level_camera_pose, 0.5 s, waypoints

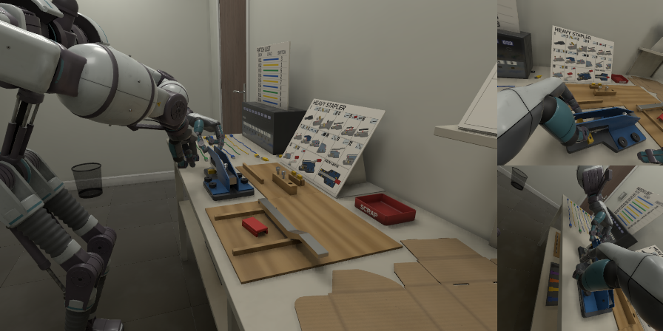R -180 300 902, 15 99 5, 12 -7 99, 0, tips 44 87 128, 37 136 150, 8 50 81. L -137 282 1132, 21 71 -67, -95 0 -30, 17, tips 21 -32 153, 23 -84 154, 9 -55 93. Camera 385, 0 30 96, 100 0 0
R455575475515599505512493599000t500500500i500500500m500500500 L466570533521571433405500470017t500500500i500500500m500500500

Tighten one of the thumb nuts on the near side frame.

R455575475515599505512493599085t478400524i485493503m501504511
